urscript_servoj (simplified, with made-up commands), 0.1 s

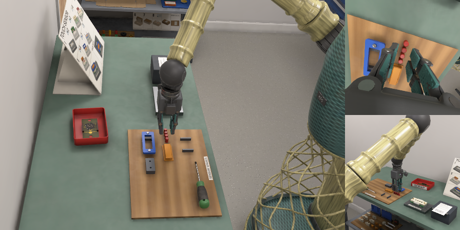R joints 125 16 38 100 -54 -51 -31, 747 -42 63, 0 0 -100, -100 7 0, 28. Torso joints 626. Base. Camera 1035 1084 1066, -20 -75 -63, -98 18 10
servoj([2.1818, 0.2771, 0.6715, 1.7413, -0.9469, -0.8884, -0.5392])
rq_move(191)
set_torso([0.626])
set_base([0.000, 0.000, 0.0000])

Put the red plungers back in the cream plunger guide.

servoj([2.1709, 0.2719, 0.6656, 1.7417, -0.9537, -0.8750, -0.5422])
set_base([0.000, 0.000, -0.0004])
